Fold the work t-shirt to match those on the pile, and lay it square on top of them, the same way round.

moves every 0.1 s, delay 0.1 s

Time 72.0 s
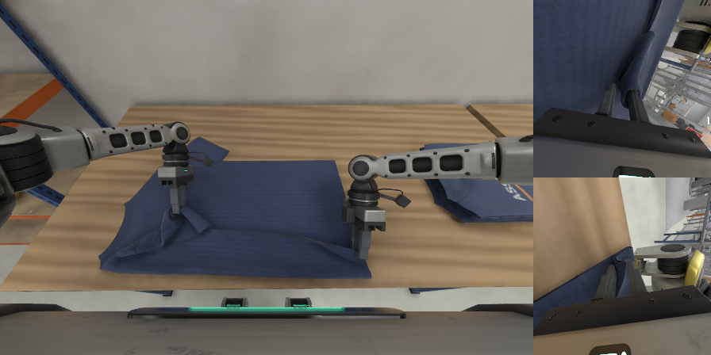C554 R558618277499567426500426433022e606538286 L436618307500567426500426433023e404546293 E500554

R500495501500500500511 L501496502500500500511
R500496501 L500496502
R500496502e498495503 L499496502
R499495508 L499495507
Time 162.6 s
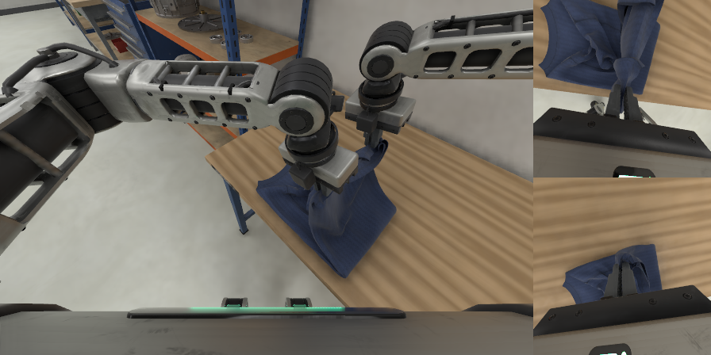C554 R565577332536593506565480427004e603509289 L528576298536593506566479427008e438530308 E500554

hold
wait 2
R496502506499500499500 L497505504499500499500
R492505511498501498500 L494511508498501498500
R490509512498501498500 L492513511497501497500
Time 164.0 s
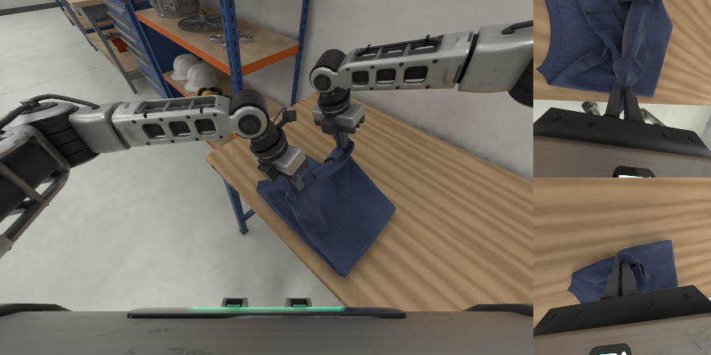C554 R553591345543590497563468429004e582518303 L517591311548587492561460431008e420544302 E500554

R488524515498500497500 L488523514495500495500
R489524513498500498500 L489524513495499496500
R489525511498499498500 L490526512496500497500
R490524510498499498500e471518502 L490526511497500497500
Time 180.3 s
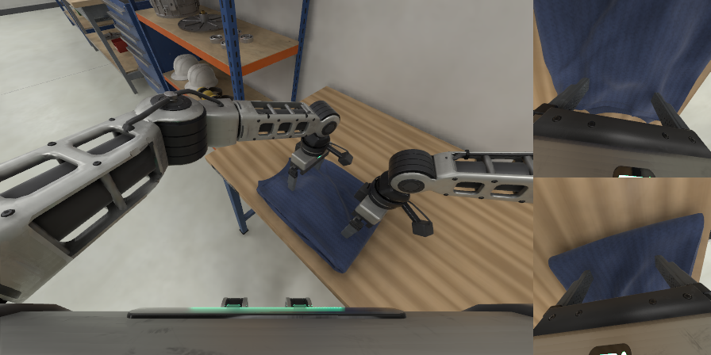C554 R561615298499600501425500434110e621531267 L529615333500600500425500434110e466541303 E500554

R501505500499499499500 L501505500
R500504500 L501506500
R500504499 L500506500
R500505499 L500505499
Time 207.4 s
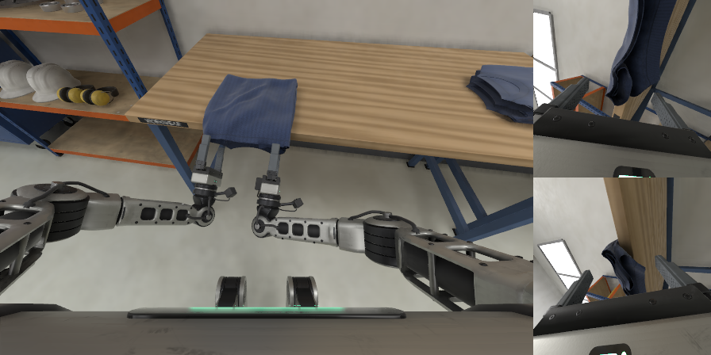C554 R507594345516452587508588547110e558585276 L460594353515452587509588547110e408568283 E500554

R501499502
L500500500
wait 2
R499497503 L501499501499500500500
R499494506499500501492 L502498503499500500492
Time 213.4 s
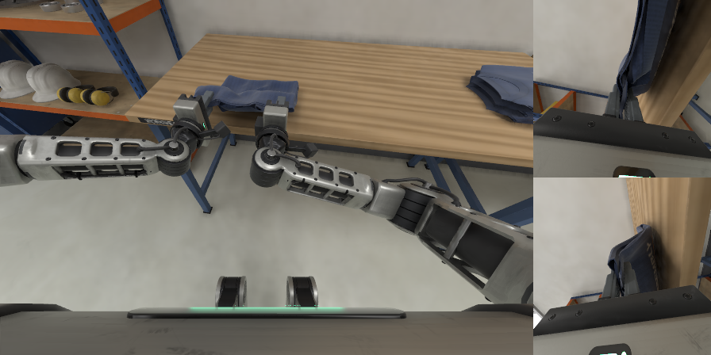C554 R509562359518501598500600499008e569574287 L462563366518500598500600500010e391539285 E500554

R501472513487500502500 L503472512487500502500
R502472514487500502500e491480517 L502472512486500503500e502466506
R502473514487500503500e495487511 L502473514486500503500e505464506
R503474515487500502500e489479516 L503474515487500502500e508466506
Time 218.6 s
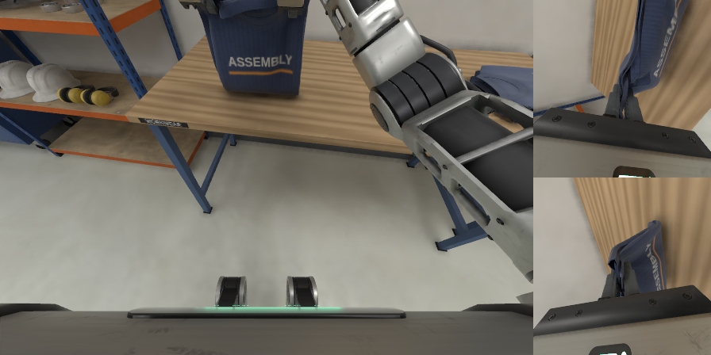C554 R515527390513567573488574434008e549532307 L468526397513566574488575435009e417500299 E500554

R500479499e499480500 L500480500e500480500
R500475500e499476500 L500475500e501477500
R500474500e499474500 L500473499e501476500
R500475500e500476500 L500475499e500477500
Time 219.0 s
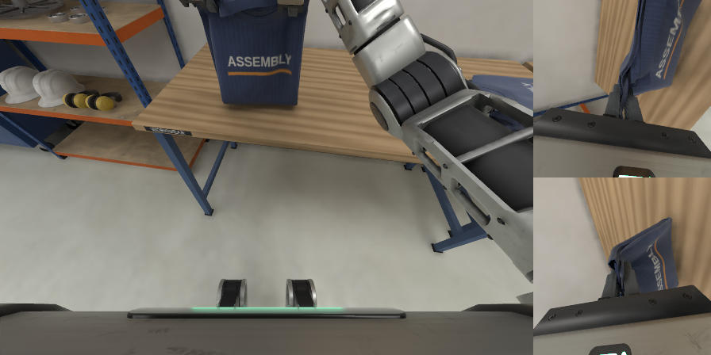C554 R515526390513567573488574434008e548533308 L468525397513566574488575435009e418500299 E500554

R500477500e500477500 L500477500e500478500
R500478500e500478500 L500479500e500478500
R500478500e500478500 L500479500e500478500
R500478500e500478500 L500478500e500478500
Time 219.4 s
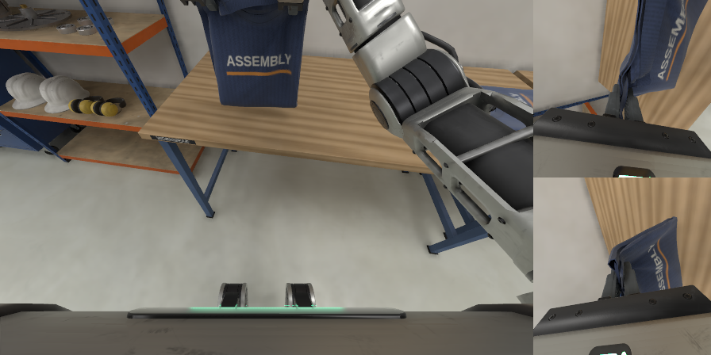C554 R515525390513567573488574434008e548532308 L468525397513566574488575435009e418500299 E500554

R500478500e500478500 L500478500e500478500
R500478499e500478500 L500478499e500477500
R500478499e500478500 L500478499e500477500
R500480500e501479500 L500479500e500478500
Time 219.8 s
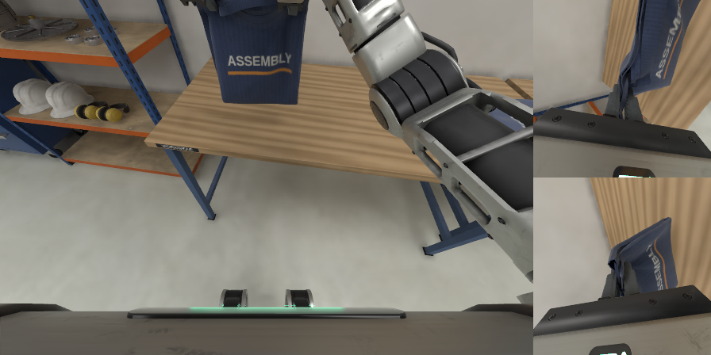C554 R515525390513567573488574434008e548532308 L468525396513566574488575435009e418500299 E500554

R500484500e501482500 L500484500e499480500
R500490500e501489500 L500491500e499487500
hold
hold
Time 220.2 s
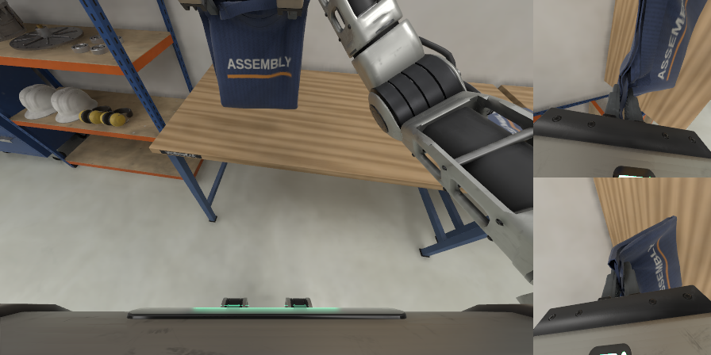C554 R515527390513567573488574434008e549532308 L469526396513566574488575435009e417499300 E500554

hold
hold
L500498500
hold
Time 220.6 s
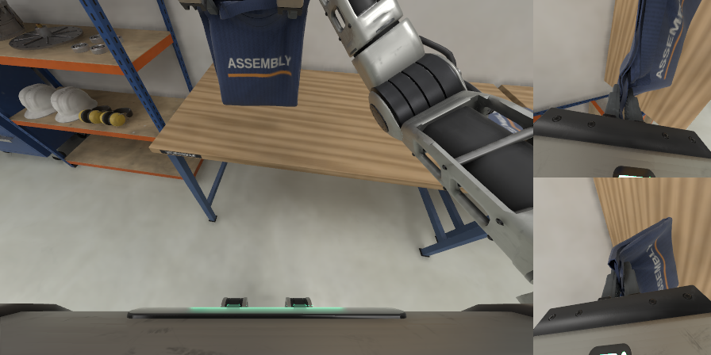C554 R515527390513567573488574434008e549532308 L468526397513566574488575435009e417499299 E500554

hold
hold
hold
hold
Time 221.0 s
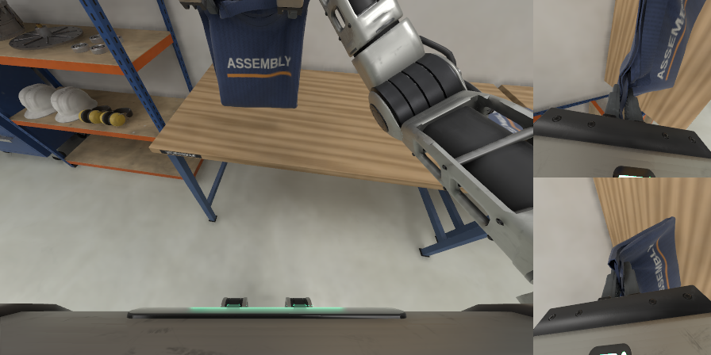C554 R515527390513567573488574434008e549532308 L468526397513566574488575435009e418499299 E500554

hold
hold
hold
hold
hold
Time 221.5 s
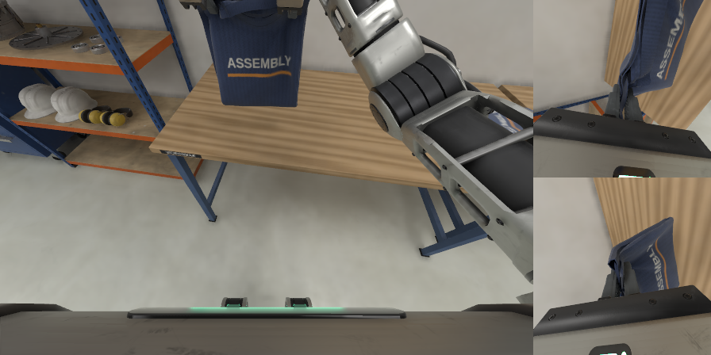C554 R515527390513567573488574434008e549532308 L468526397513566574488575435009e418499299 E500554

hold
hold
R503499497499499501500 L502501498498499500500
R505498494498498501500 L505502496496498500500
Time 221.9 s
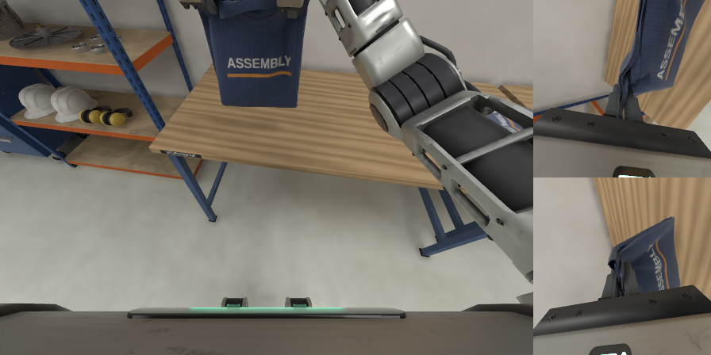C554 R515527390513567573488574434008e549532308 L468526397513566574488575435009e418499299 E500554

R508498493496497501500 L507500493496496501500
R508498494496496501500 L508499489496495501500
R509498495496495500500 L508500487495495501500
R510499495495495500500 L509500487495495501500
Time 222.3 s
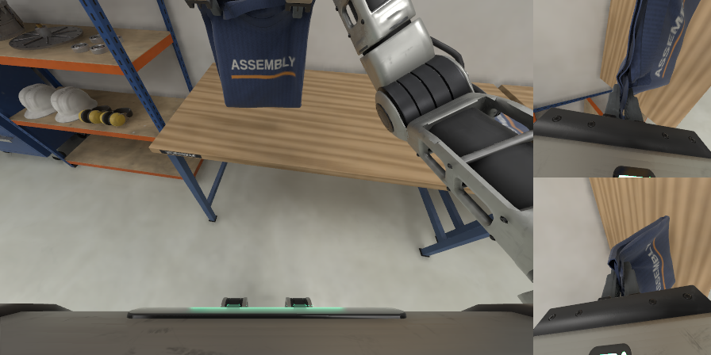C554 R518526387509570571490571430008e552533308 L471526394509570571491571430009e420497300 E500554

R511499494494494501500 L510500485494495501500
R512499493493494501500 L510500483493494500500
R512500493493493500500 L512500482493493500500
R513500494493493500500 L512500482493493500500
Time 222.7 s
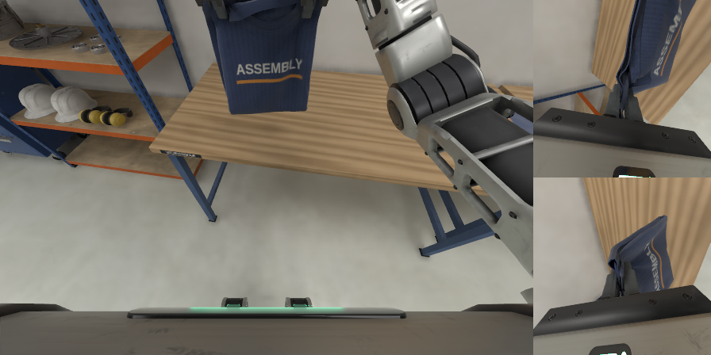C554 R523526385502576565496565424008e556532308 L475526387503576565497565424009e424495300 E500554

R514499493493493500500 L514499481493493500500
R514499491492492499500 L516498479492492500500e517490499
R514500491492491499500 L518498476492491500500e519489498
R515500491492491499500 L518499475491491499500
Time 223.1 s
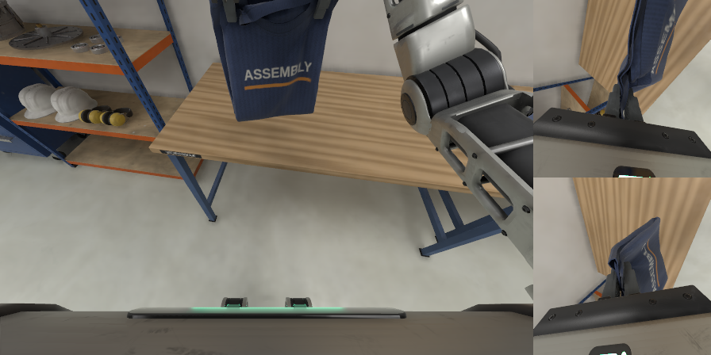C554 R529526381496583556506556417008e560530308 L482526378496583556506556417009e431492300 E500554

R516500491492491499500 L517500476491491498500
R515499491491491499500 L517499477491491498500
R515500490491491498500 L518500475491491498500
R515499489491490497500 L519501474491490498500
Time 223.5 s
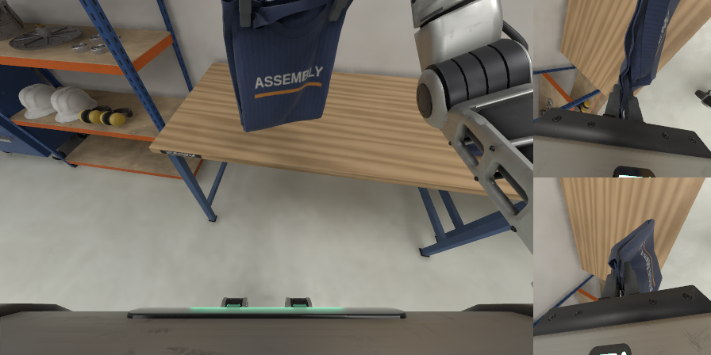C554 R535526377490589544519545413008e564527308 L489526368491589544519545413009e438489300 E500554

R515500489491490497500 L520501475491490498500
R516501490491490497500 L521500475490490497500
R516500490491490496500e524475494 L522500474490490496500e518497497
R516498488491490496500e522471494 L522499473491490496500
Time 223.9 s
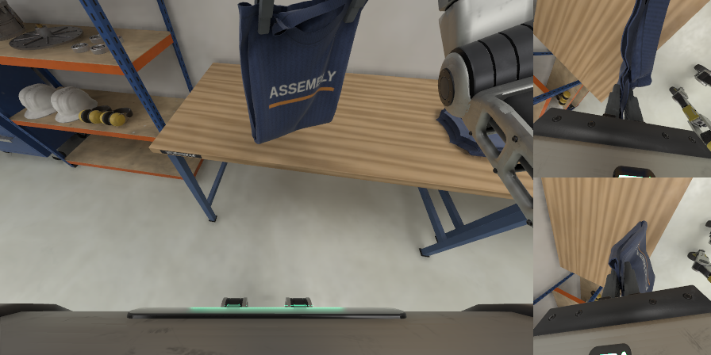C554 R542526373488595530534532412008e569522307 L498526356488595530533532411009e447488300 E500554

R516498487491490496500e516476493 L522498473491489496500
R516499488491490496500e512477493 L523500474491489495500
R516499488491489495500e509476493 L523501474491490494500
R515499487491489494500e506478492 L523501473491490494500
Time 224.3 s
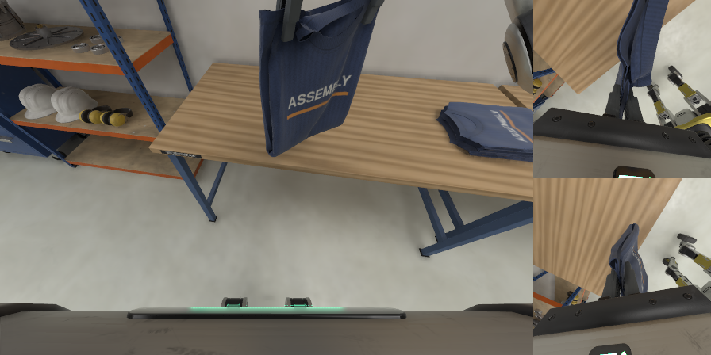C554 R549526367491599515549517415008e577511304 L508526344491599515549517415009e454488298 E500554

R514499487492490494500e505480493 L523501472492489494500
R513499488492490494500e503481492 L525501472492489494500
R513500487492490494500e502482493 L525499474492490494500
R513500487493490494500e502483493 L525499477492490494500
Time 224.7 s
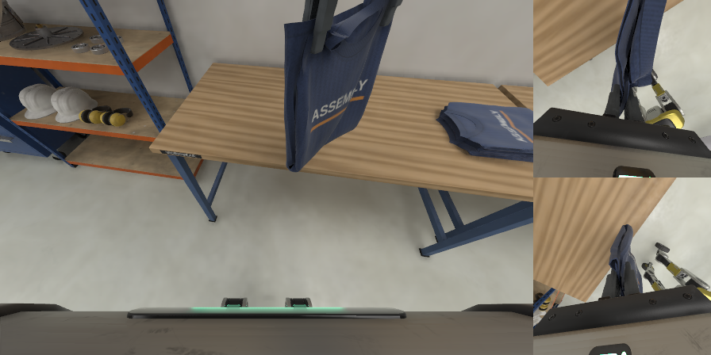C554 R555526362499600501563502422008e579502301 L519526332499600502563502423009e458488298 E500554

R512499487493490494500e502483491 L525498477493490493500
R512499487493490493500e500484493 L524499476493490493500
R511499487494490493500e501486493 L522499476494491492500
R511499487494491493500e501487493 L522499478494491492500
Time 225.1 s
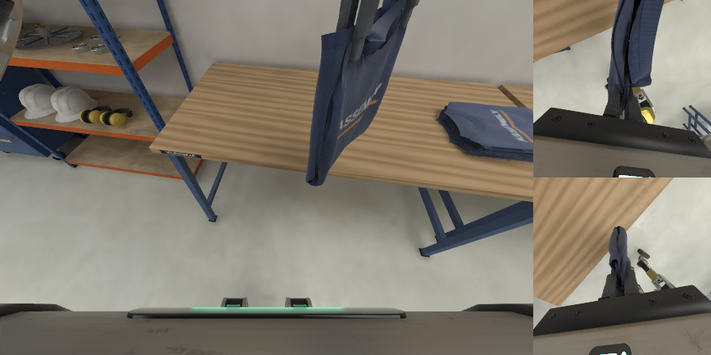C554 R561525356509599491574488434008e580495297 L530526322509599491574488434009e461489297 E500554

R510499488494491493500e501489493 L521499479494491493500
R509500488495491493500e502490494 L520500479495491493500
R509501489496491493500e504491493 L520500481496491493500
R509500489496492493500e503492494 L519499482496492493500
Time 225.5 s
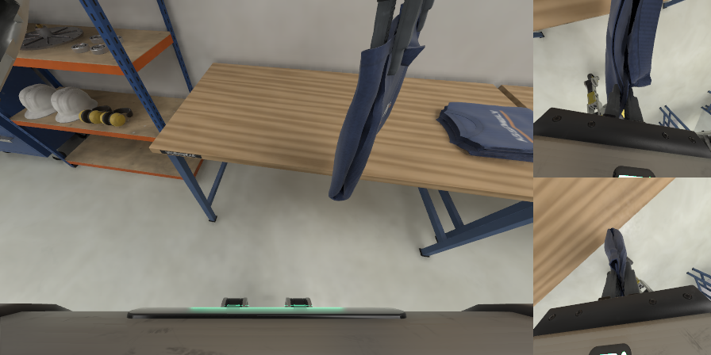C554 R566525351521597485580474446008e581490294 L539526312521597485580474446009e461490298 E500554

R509500489496493493500e503493494 L519499483496492493500
R508500490496493494500e503494494 L519499483496492493500
R507499490497493495500e505494494 L518499483496493494500
R507500490497493494500e506495492 L517499484497494494500
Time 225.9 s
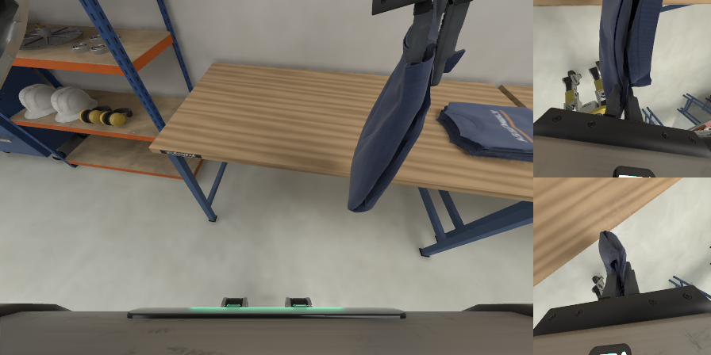C554 R569525346532593483583464457008e583486291 L548525304533593483583463458009e461490298 E500554

R507500491497494494500e504495494 L516499487498494495500
R506499492498495495500e503495495 L514500489498495495500
R505499493498495496500e504496494 L512500490498495495500
R504499494498495496500e503497496 L511500490498495496500
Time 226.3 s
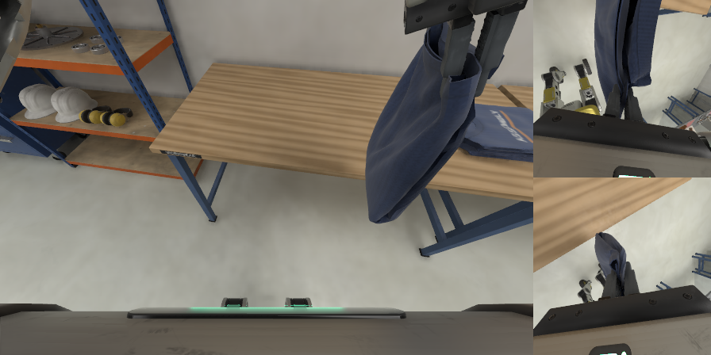C554 R572525342541590483583455466008e585484289 L555525298541590483583456466009e462490298 E500554

R504499495499496496500e502497496 L510500491499496496500
R504499496499497497500 L509500493499497497500
hold
hold
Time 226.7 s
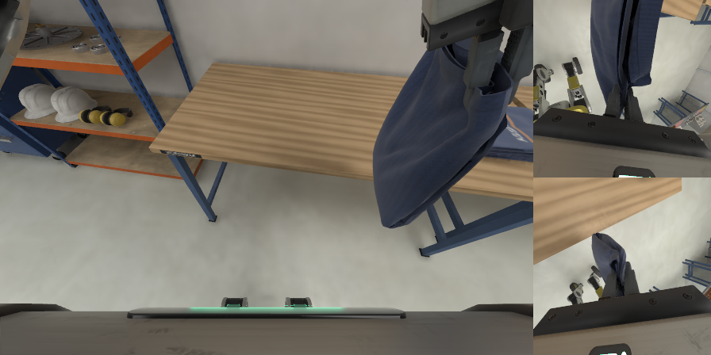C554 R574525340547587484582451472008e586483287 L559525294547587484583451473009e463489297 E500554

L500500500500500499500
hold
hold
hold
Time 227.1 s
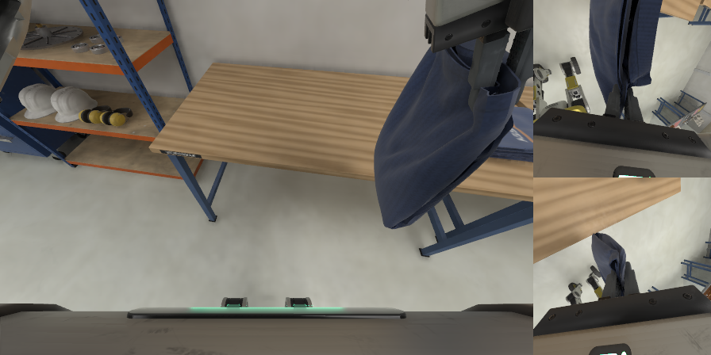C554 R574525339547587484582450473008e586483287 L560525294547587484582450473009e463489297 E500554

hold
hold
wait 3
B501500497
B502500491
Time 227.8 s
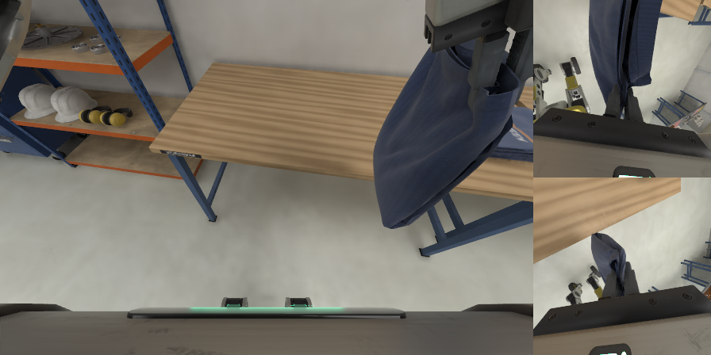C554 R574525339547587484582450473008e586483287 L560525294547587484582450473009e462489297 E500554

B502500484
B502500478
R501500499 B503500471
R501500499 B505500465
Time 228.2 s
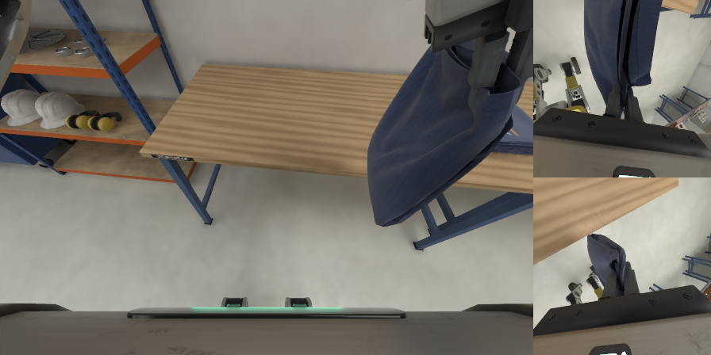C554 R574525339547587484582450473008e585483288 L560525294547587484582450473009e462489297 E500554

B505500460
L501500500 B506500455
B506499449
B507499444
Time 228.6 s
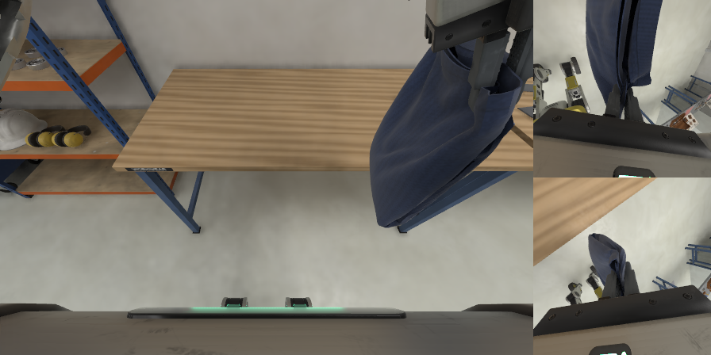C554 R575525339547587484583450473008e585483288 L560525294547587484582450473009e461489296 E500554

R501500500 B508500439
L500500499 B508500435
B508499432
R501499499 B509499428
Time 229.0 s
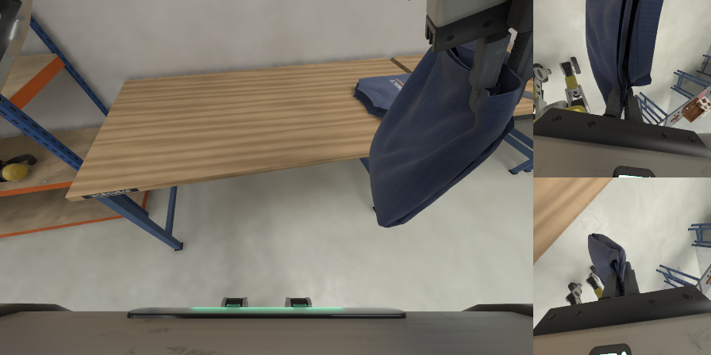C554 R575525339547587484583450473008e585483288 L560525294547587484582450473009e461489296 E500554

B510500425
R500500500 B510500422
B510499420
B510499419
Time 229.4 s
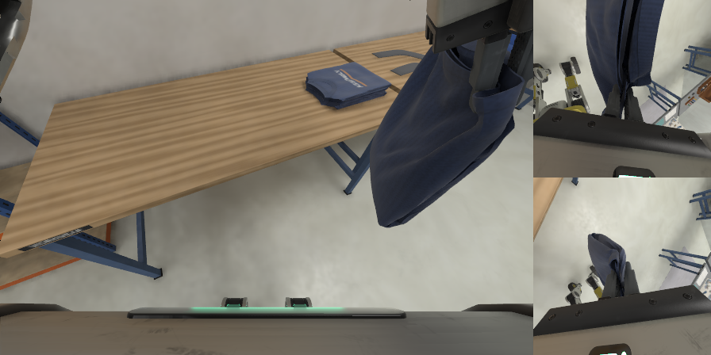C554 R575525339547587484583450473008e585483289 L560525294547587484582450473009e461489295 E500554

L501500500500501500500 B510499418
B510499417
B510499417
B510499418
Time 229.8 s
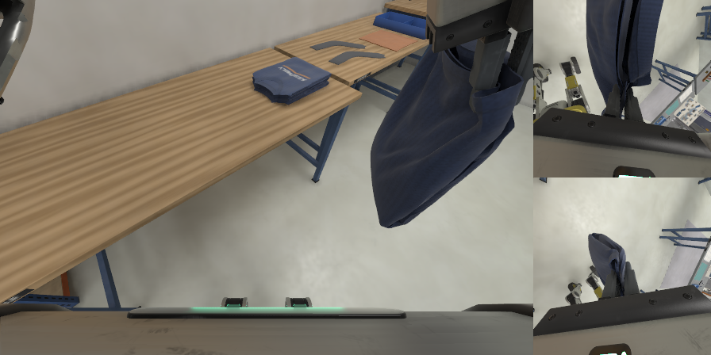C554 R575525339547587484583450473008e585483289 L560525294547587484582450473009e461489295 E500554

B510499419
B510500420
B510500422
B510499424
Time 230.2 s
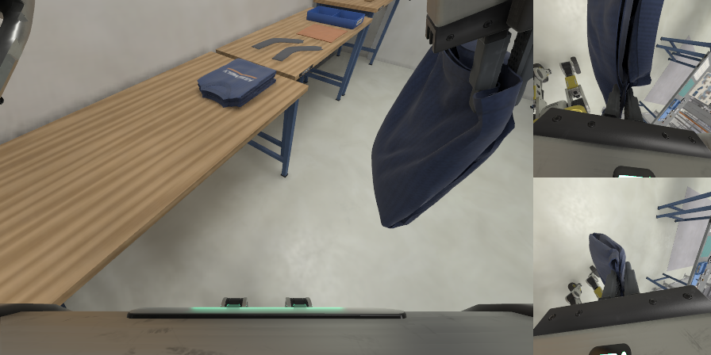C554 R575525339547587484583450473008e585483289 L560525294547587484582450473009e461489295 E500554

B509499427
B508499431
B508500435
B508500439
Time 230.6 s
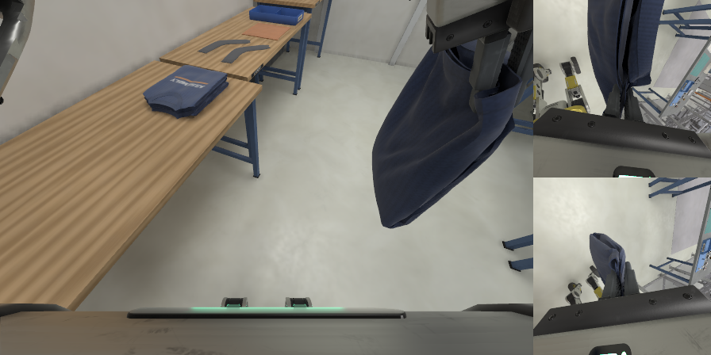C554 R575525339547587484583450473008e585483288 L560525294547587484582450473009e461489296 E500554

B507500443
B506499448
B506500454
R499499500 B505500459
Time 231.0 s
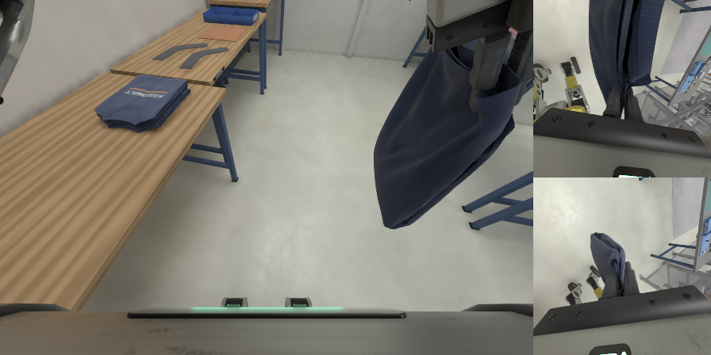C554 R575525339547587484583450473008e585483288 L560525294547587484582450473009e461489296 E500554

B505500465
L499499500 B504500471
B503500477
R499500500 B502500483
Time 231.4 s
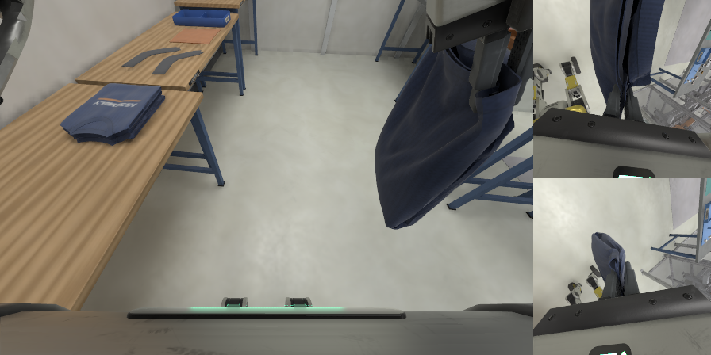C554 R575525339547587484583450473008e586483287 L560525294547587484582450473009e462489297 E500554

L499500500 B501500490
R499500501
B504500499
B511500500
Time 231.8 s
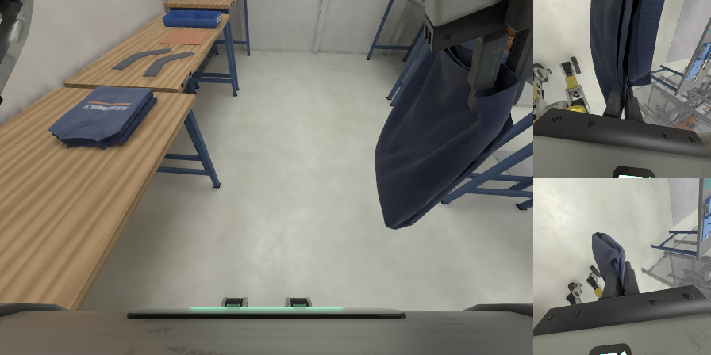C554 R574525339547587484583450473008e586483287 L560525294547587484582450473009e463489297 E500554

B518500500
B525500501
B533500501
B539500500
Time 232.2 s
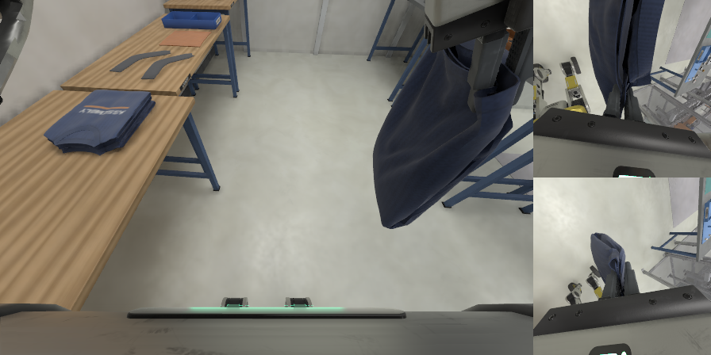C554 R574525339547587484582450473008e586483285 L560525294547587484582450473009e463489296 E500554

B545500500
B550500501
B555500501
B560500501
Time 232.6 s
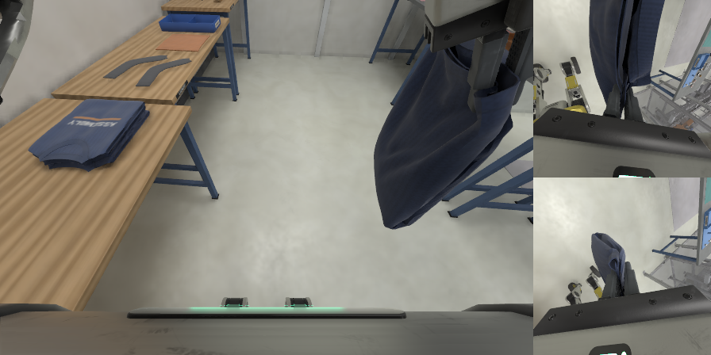C554 R574525339547587484583450473008e586483284 L560525294547587484582450473009e463489294 E500554

B564500501
B566500501
B568500501
B569500501
